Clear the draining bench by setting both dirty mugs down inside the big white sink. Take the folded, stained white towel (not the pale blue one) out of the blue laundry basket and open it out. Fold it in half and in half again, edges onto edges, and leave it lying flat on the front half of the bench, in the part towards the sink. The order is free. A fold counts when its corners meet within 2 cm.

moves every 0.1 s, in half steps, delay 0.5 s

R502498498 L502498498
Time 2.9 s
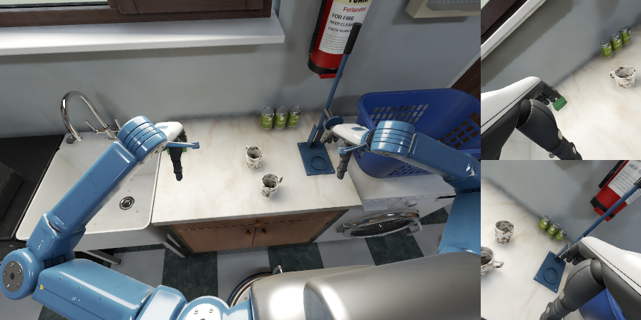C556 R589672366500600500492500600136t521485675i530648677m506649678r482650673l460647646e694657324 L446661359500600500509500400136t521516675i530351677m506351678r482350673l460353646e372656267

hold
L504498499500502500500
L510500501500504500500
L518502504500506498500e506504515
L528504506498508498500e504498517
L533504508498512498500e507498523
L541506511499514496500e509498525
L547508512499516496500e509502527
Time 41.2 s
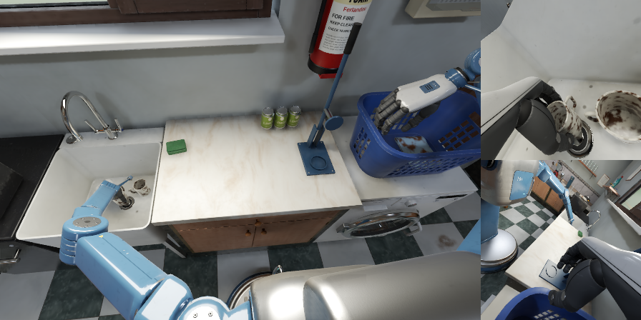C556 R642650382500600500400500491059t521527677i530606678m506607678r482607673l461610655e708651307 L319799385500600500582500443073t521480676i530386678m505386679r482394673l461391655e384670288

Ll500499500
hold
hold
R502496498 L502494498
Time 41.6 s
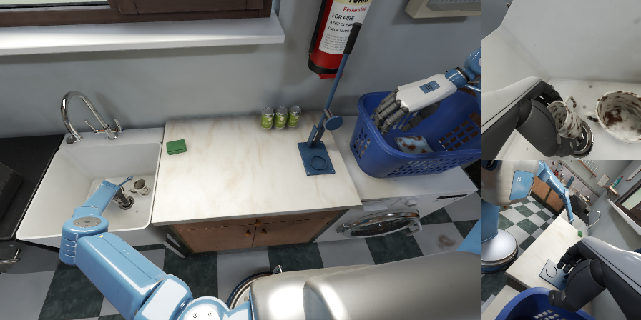C556 R642650382500600500400500491059t521527677i530606678m506607678r482607673l461610655e708651307 L319799385500600500582500443096t521491676i530374678m505375678r482375673l462375655e384670288

R502492498e495494507 L502488498e507498507
R503482496e495486507 L502478498e507490507
R503474496e495476505 L502470498e507480507
R503466496e495468507 L503462496e507474507
R502458498e495460507 L503454496e505466507
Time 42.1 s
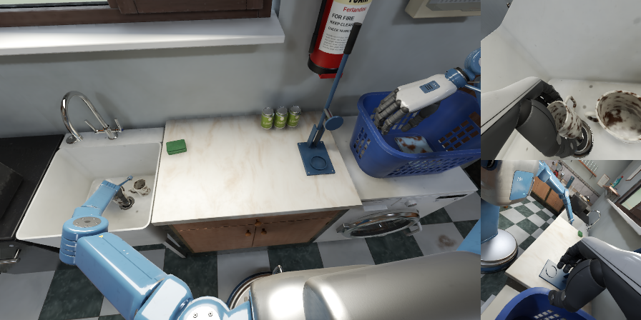C556 R642650382500600500400500491059t521527677i530606678m506607678r482607673l461610655e708651307 L319799385500600500582500443097t521493676i530375678m505375678r482374673l461371654e384670288

R500448498e495454509 L503446496e505458507
R503444496e492452511 L503442496e501454504
R503442496e492454513 L504440499e502452502
R502448498e495456509 L502446498e503458504
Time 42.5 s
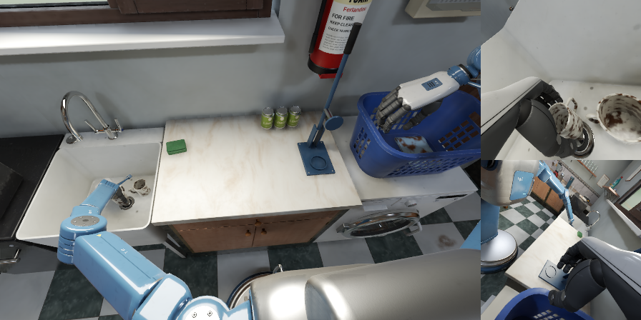C556 R642648382500600500400500491059t521527677i530606678m506607678r482607673l461610655e708648308 L319796385500600500582500443097t521493676i530375678m505375678r482374673l461372654e384667288

R500458498e495460507 L504454499e507466509
R502456498e495458507 L503452496e507464507
R502452498e495456507 L502448498e507460507
R503450496e495454507 L502446498e507458509
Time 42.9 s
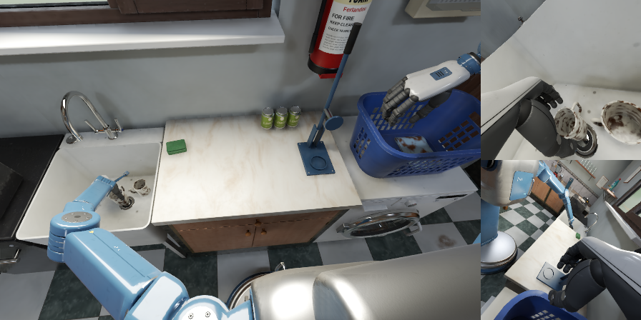C556 R642637382500600500400500491059t521527677i530606678m506607678r482607673l461610655e708639308 L319786385500600500582500443097t521493676i530375678m505375678r482374673l461372654e384657288

R503452496e495454507 L504450497e507460509
R503450496e495454507 L503448496e505460507
R503450496e495454507 L503448496e505460507
R503454496e495456507 L502450498e507462509
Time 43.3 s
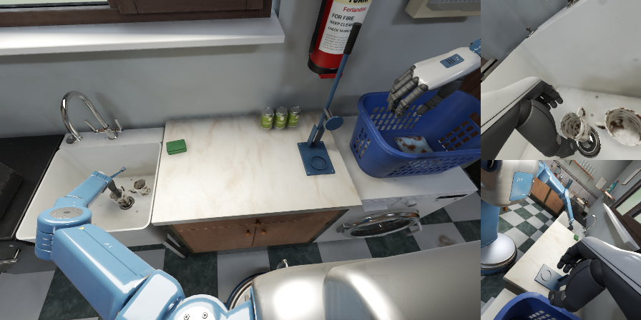C556 R642629382500600500400500491059t521527677i530606678m506607678r482607673l461610655e707630308 L319778385500600500582500443097t521493676i530375678m505375678r482374673l461372654e384648287

R502454498e495456507 L504450499e507460509
R502456498e495458507 L502452498e507462509
R502458498e495460507 L503456496e507468509
R503458496e495460507 L503456496e507468509
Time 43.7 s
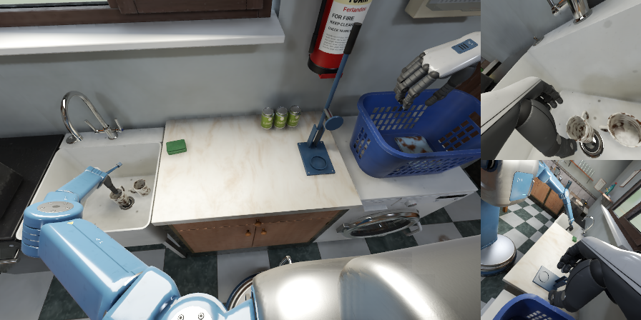C556 R642618382500600500400500491059t521527677i530606678m506607678r482607673l461610655e707620308 L319766385500600500582500443097t521493676i530375678m505375678r482374673l461372654e384638287

R503456496e495460507 L504454497e507466509
R503450496e493456509 L502448498e505460507
R503456496e495460509 L503454496e507466509
R503458496e495462509 L503454496e507466509
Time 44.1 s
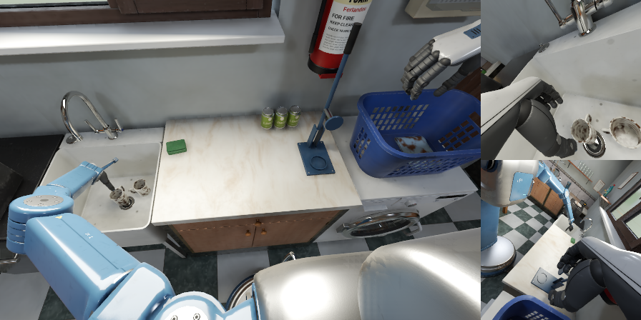C556 R642610382500600500400500491059t521527677i530606678m506607678r482607673l461610655e708611308 L319758385500600500582500443097t521493676i530375678m505375678r482374673l461372654e384628287

R502456498e493460509 L504454497e507464509
R502454498e493456509 L502450498e507462509
R503458496e495458507 L503454496e507466509
R503458496e495460507 L504456497e507466509
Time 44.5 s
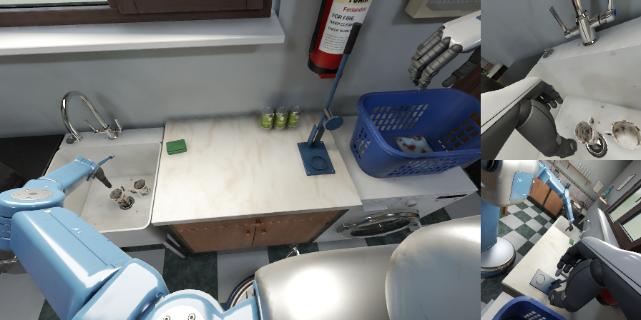C556 R642601382500600500400500491059t521527677i530606678m506607678r482607673l461610655e708602308 L319750385500600500582500443097t521493676i530375678m505375678r482374673l461372654e384620287

R503458496e495462509 L504456497e507468509
R502456498e493460509 L502452498e507466507
R502456498e493458509 L503452496e507464509
R503458496e495458507 L503456496e509466511
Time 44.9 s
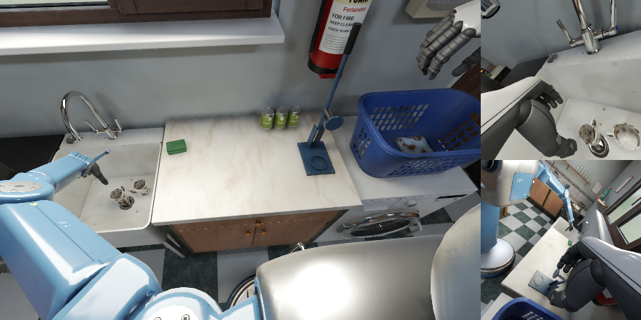C556 R642592382500600500400500491059t521527677i530606678m506607678r482607673l461610655e707593308 L319741385500600500582500443097t521493676i530375678m505375678r482374673l461372654e384611287

R503466496e495464505 L504462497e512472514
R503474496e497470504 L504472497e512482514
R503484496e495482505 L504480499e511492511
hold
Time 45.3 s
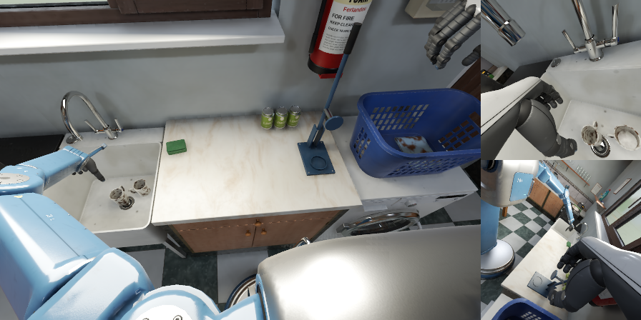C556 R642583382500600500400500491059t521527677i530606678m506607678r482607673l461610655e708585308 L319731385500600500582500443097t521493676i530375678m505375678r482374673l461372654e384603287

L503494496
hold
hold
hold
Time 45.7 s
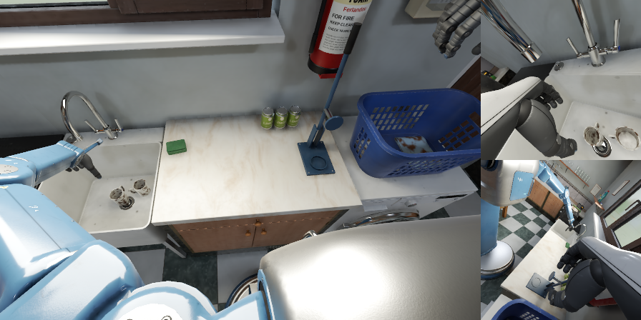C556 R642576382500600500400500491059t521527677i530606678m506607678r482607673l461610655e708577307 L319724385500600500582500443097t521493676i530375678m505375678r482374673l461372654e384595288

R506508499 L513486494500502498500
R514522504500498500500 L524478489503504496500
R525548507500494500500 L543464481503508494500
R537568511500492500500 L560454476505512491500
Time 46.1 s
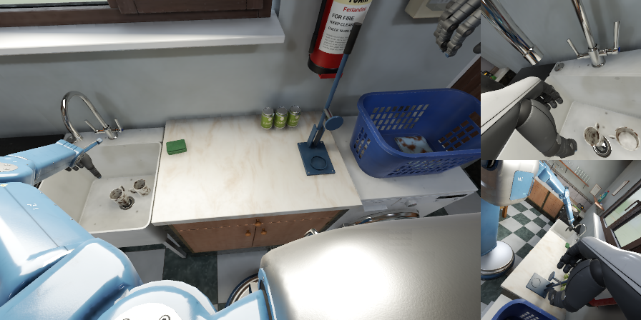C556 R642575382500600500400500491059t521527677i530606678m506607678r482607673l461610655e708576307 L319724385500600500582500443097t521493676i530375678m505375678r482374673l461372654e384595288

R544588516500492500500 L575442469506514487500
R550596519500490500500 L583438465506514483500e463448429
R550600519500490500500 L587436465507516481500
R550600521502490500500 L589438467507516481500
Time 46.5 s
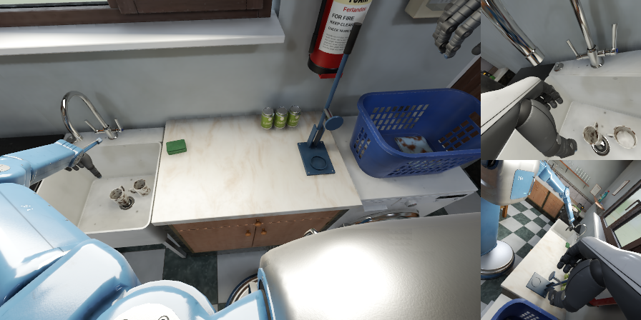C556 R643577382500600500400500491059t521527677i530606678m506607678r482607673l461610655e708577307 L321722385501600501581500442097t521493676i530375678m505375678r482374673l461372654e382592286

R548602520502490498500e499522496 L587438469507518481500
R548600520502490498500 L588438471507520479500t500497500i500502500m500502500r500501500l500504501
R546598518500490498500 L584440475507522475500t500494500i500505500m500505500r500505500l500507501
R546598518500490498500 L581444480508524473500t500494500i500505500m500505500r500508500l500506500
